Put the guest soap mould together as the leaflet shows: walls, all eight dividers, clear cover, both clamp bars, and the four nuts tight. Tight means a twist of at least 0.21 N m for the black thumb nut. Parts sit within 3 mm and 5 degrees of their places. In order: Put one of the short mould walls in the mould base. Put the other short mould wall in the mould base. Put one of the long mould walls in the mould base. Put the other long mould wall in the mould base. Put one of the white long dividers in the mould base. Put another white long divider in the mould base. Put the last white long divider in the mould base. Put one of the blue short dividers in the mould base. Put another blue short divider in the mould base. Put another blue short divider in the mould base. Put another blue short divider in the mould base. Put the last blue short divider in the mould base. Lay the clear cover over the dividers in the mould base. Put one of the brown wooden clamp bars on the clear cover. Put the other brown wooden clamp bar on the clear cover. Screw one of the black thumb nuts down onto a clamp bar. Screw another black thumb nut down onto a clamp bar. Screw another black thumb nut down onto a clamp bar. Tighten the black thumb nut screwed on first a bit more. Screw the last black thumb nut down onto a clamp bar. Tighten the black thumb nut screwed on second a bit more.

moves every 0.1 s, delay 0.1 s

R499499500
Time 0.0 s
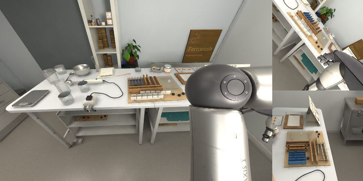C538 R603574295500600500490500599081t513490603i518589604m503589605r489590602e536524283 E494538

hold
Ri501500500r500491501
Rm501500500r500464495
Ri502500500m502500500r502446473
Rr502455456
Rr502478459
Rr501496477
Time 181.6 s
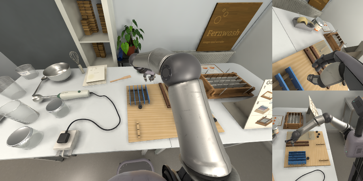C548 R522606368500600500596500528018t513524605i520555605m505555605r492534556e528534296 E494549

R510522490499515500500e497510506
R508529492499511500500
R504532495
R502529497500503500500
R500519498
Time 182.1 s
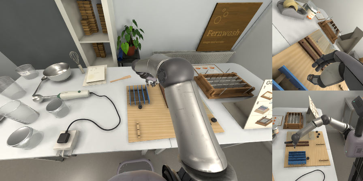C548 R526617365500600499600500510018t513524605i520555605m505555605r492534556e527538298 E494549

hold
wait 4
R500499500
hold
hold
hold
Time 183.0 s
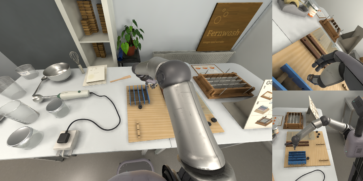C548 R526621365500600499600500509018t513524605i520555605m505555605r492534556e527541300 E494549

R494502497t500502500i500497500m500498500
R488504496t500506499i500498500r500500499
R484506494500499500500t500502500i500498500r500499500
R485506495r500499500
R490504495
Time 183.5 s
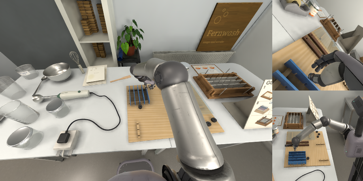C548 R523622364500600499600500509012t513528604i520553605m505553605r492534555e525542300 E494549

R494502497
Rr500501500
hold
hold
R500505499
R500511499
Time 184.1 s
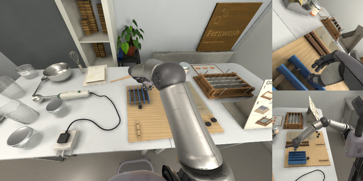C548 R521623364500600499600500510013t513527605i520552605m505553605r492534556e524542300 E494549

R500516499
R500516499
R500511499
hold
hold
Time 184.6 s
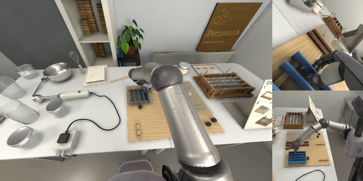C548 R521629363500600499600500510013t513527605i520552605m505553605r492534556e524545301 E494549

hold
Rt500505500i500496500m501496500
R499499499t500506500i500495500
Ri500495500m500495500
Rt500506500i500495500m500495500
Rt500505500i500495500m500495500
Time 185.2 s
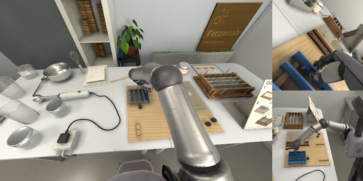C548 R521629364500600499600500510004t513532605i520548605m505548605r492534556e524546301 E494549

Rt500501500m500495500
Rt500506498i499498499m500499499
Rt501512495i499496497m499497497r500500498
Rt502518493i498494497m499495497
Rm499494497r500500497
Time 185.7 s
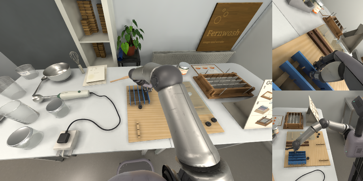C548 R521629364500600499600500510000t513534605i520546605m505547605r492534555e524546301 E494549

R499497499t501514494i498492497
R499488499m500493496r500500498
R499476499r500500498e499486492
R499460499
R499449499m499494497r500500498
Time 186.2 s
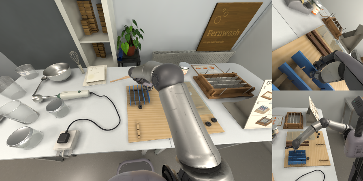C548 R521625364500600499600500510000t513534604i520546605m506546605r492534551e524544300 E494549

R501443499
R505443501r500500498
R519450506
R533460512r500501498
R549476518500501500500e523498502
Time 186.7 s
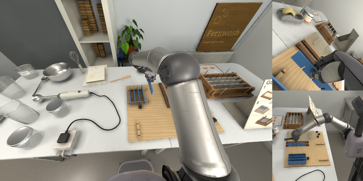C548 R524602365500600500600500510000t513534604i520546605m505546605r492534549e527534296 E494549

R558488521
R563496523500502499500
R564498524r500501499
R563499523
R559499522501501500500
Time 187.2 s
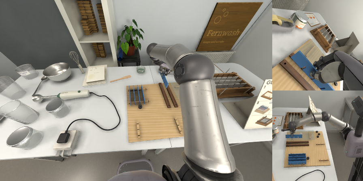C548 R546598374500600499600500508000t513534604i520546605m505546605r492535548e538536298 E494549

R550499518
R538498513
R522498507
hold
hold
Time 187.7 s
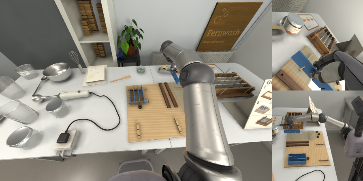C548 R567598381499600499600501507000t513534604i520546605m505546605r492536547e546545303 E494549

hold
hold
B500497500
B500490500
B500479500
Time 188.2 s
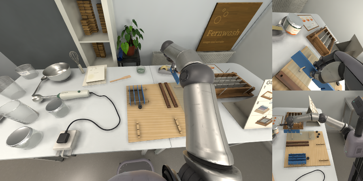C548 R567598382500600500600500507000t513534604i520546605m505546605r492536547e547545303 E494549

B500468500
B499458500
B499449500
B499441500
R501499498 B500435499
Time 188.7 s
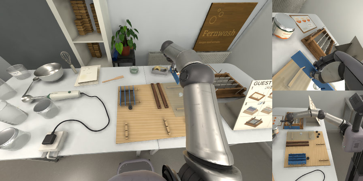C548 R567598382500600500600500507000t513534604i520546605m505546605r492536547e544545303 E494549

B499431499
B499428500
B499428500
B500430500
B499434500
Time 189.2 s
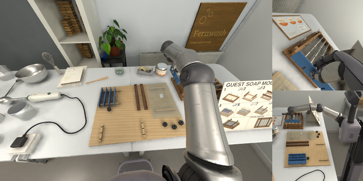C548 R567598382500600500600500507000t513534604i520546605m505546605r492536547e542545303 E494549

B499439500
B499446499
B500454499
B500464500
B500475500
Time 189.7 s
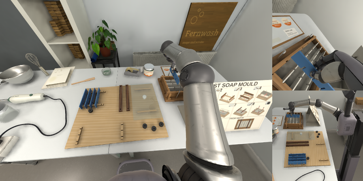C548 R567598382499600500600501507000t513534604i520546605m505546605r492536547e543545303 E494549

B500486500
hold
hold
hold
hold
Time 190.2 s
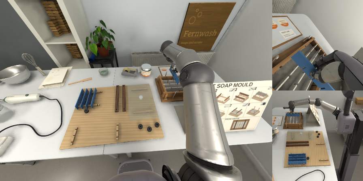C548 R567598382500600500600500507000t513534604i520546605m505546605r492536547e546545303 E494549

hold
hold
hold
hold
R493501497
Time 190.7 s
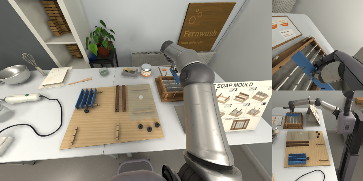C548 R567598382500600500600500507000t513534604i520546605m505546605r492536547e546545303 E494549

R489506495
R488514495
R492522496
R496524498
R499522499
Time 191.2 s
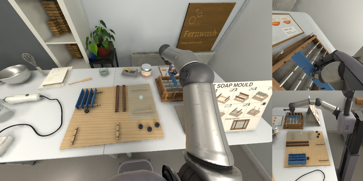C548 R564603381500600500600500507000t513534604i520546605m505546605r492536547e546545303 E494549

R500514499
hold
hold
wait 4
R498498498
hold
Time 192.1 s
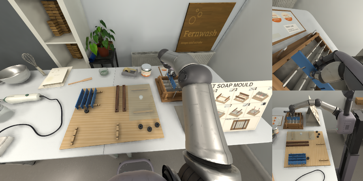C548 R564608381500600500600500507000t513534604i520546605m505546605r492536547e546547304 E494549

hold
hold
R499504499499500498500
R499510499498500496500
R500514499497501495500
R500514500498501495500
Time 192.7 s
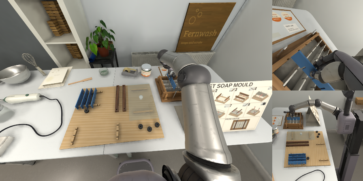C548 R564610380501600499600499507000t513534604i520546605m505546605r492536547e545548304 E494549

R499512500
R499509500
R499505500
R499502500501500500500
R499501499502500500500
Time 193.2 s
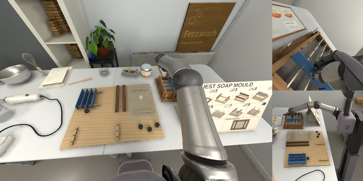C548 R565615381506600497600495506000t513534604i520546605m505546605r492536547e544553306 E494549

R499500498503500500500
R499500498503500500500
R499501498503500500500
R499502498
R499502498502500500500
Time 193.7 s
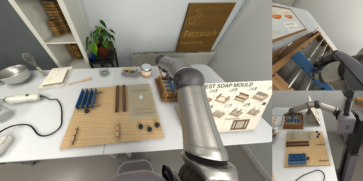C548 R564616381506600500600494506000t513534604i520546605m505546605r492536547e544551305 E494549

hold
hold
Rt502513495i498491496
hold
hold
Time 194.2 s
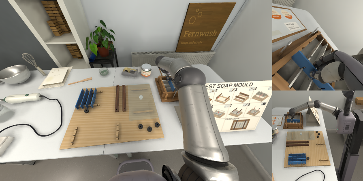C548 R565617381505600502600494506000t513534604i520546605m505546605r492536547e544550305 E494549

R499504499
R498510499499500500500
R498515499
R499515499499500500500
R499515499499500500500
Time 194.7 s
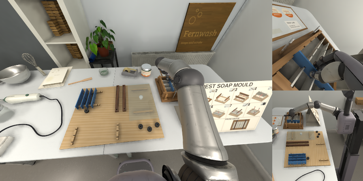C548 R564619381505600501600495506000t513534604i520545605m505546605r492536547e544552306 E494549

R499513499
R499509499
hold
hold
hold
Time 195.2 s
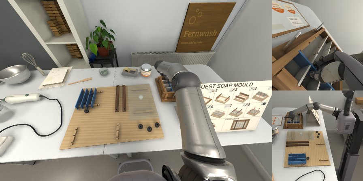C548 R564625381505600500600495506000t513534604i520545605m505546605r492536547e544556307 E494549

R500503499499500500500
R500506498498500500500
R500506498
hold
hold
R500500500500500500500
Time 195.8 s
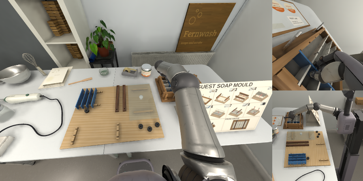C548 R565625381505600499600495506000t513534604i520545605m505546604r492536547e544557308 E494549

hold
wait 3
R499499500
hold
hold
hold
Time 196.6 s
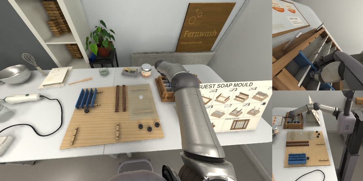C548 R565625381505600499600495506000t512534604i520545605m505546604r492536547e544557307 E494549

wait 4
R500503498t502512496i498493498m500495498
R500506498499500500500t501505498i499497499m500498499
Rt500499500i500501500m500501500
R500504498t500498500i500502500m500502500
R500491498t500497500i500503500m500503500
R500474499t500496500i500504500m500504500
R499457499t500492500i500506500m500506500r500499503
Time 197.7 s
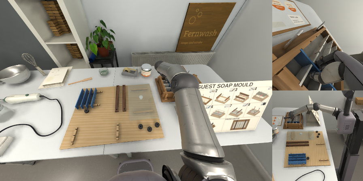C548 R565626381505600498600495506004t512531605i519547605m505548605r492536547e544557307 E494549

R499450498i500506500r500498505
R499453498r500498506
R499462499t500498500m500502501r500499505
R499477499r500500504
hold
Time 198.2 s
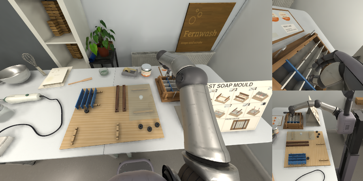C548 R565608381505600498600495506018t512524605i519554605m505554605r492534553e545549305 E494549

hold
hold
hold
B500505500
B499513500
B499522500
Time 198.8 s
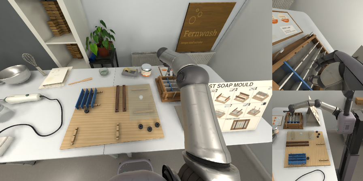C548 R565605381505600498600495506019t512524605i519554605m505555605r492534555e544548304 E494549

R495497498 B499531500
B498540500
B498549500
B497556500
B497561500
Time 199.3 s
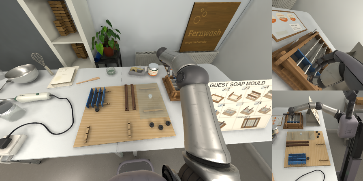C548 R564605381505600498600495506019t512524605i519554605m505555606r492534555e544548304 E494549

B497566500
B497570500
B497573500
B497574500
B497574500
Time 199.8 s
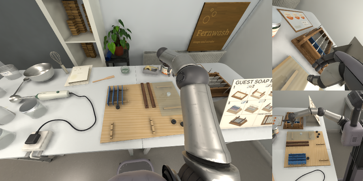C548 R565605381505600498600495506019t512524605i519554605m505555605r492534555e548548305 E494549

B496573500
B496570500
B497567500
B498562500
B498556500
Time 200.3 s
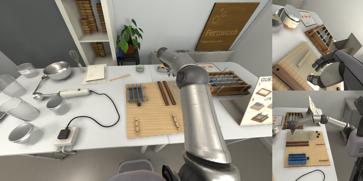C548 R565605381505600498600495506019t512524605i519554605m505555606r492534555e549548305 E494549

B498549500
B498541500
B498533500
B499524500
B499514500
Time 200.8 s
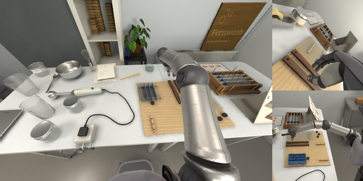C548 R565605381506600498600495506019t512524605i519554605m505555606r492534555e547548305 E494549

hold
hold
hold
hold
hold
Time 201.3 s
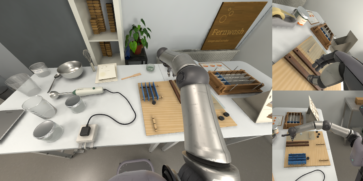C548 R565605381505600498600495506019t512524605i519554605m505555606r492534555e544548304 E494549

hold
hold
hold
R488499494
R474499489501499501500
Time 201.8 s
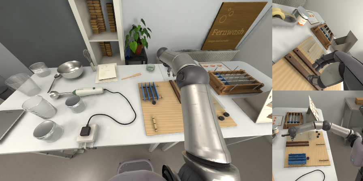C548 R565605381505600498600495506019t512524605i519554605m505555606r492534555e545548304 E494549

R457498482501498502500
R448499479501498503500
R447505478501498504500
R452513480501498503500
R464523485
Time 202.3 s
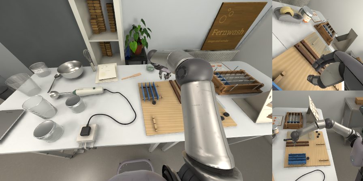C548 R547606374502600500600498508019t512524605i519554605m505555606r492534555e541540301 E494549

R476530490500499501500e488506503
R488533495e491512506
R495530497
R499519498500500501500
R500509499
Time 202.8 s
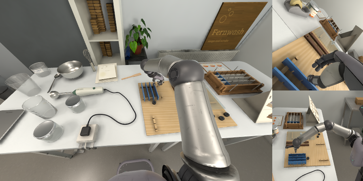C548 R539619370501600500600500510019t512524605i519554605m505555606r492534555e536542302 E494549

hold
hold
hold
R497505501t500503499m500498499
R494512502500499500500t501508498i500498499m500496498r500500499
R494517502t500502500i501500500m500499500r500499500
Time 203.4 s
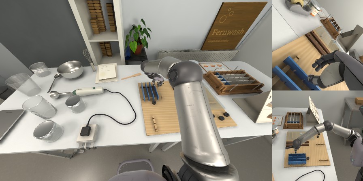C548 R539621371500600500600500510018t512524604i519554605m505554605r492534555e536543302 E494549

R496517501t501506499i500498500m500498500r500500499
R498515500t501508498i499496499m500496499r500500497
R499514499t501512496i499494498m500494497
Rt499498500i500501500m500500501r500500501
R499505499t499492503i501502502m500503502r500500503
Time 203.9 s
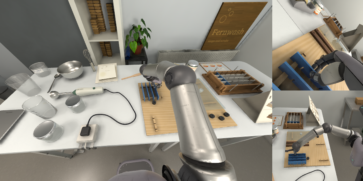C548 R538628371500600500599500511003t514534602i519550604m505549604r492534553e535548304 E494549

Rt499489503m500504502
Rt499494502
Rt500498500m500501500
Rt500506500i500494500m500495500
Ri500493500
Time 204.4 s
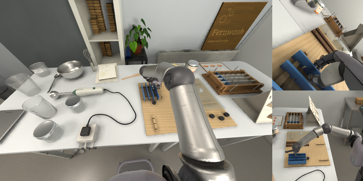C548 R537629371500600500599500511015t512526605i520552606m505553605r492534555e535549305 E494549

Ri500493499m500495500
Rt500505500i500493499m500494500
R500497499t500505500m500495500
R500487499t500501500i499498500
R499475499t501507497i498496498m500498498r500500499
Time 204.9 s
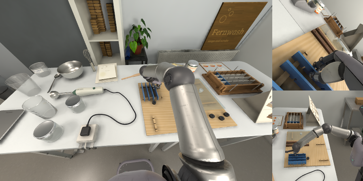C548 R537629371500600500599500511002t513531605i521545606m505545606r492534556e535549305 E494549

R499459499t501513495i498494497m500496497r500500497
R499449498t502517493i498493497m500495496
R498443498t502515494e500473487
R495443495i498492497m499493496r500500498
R485449486500501500500r500500498
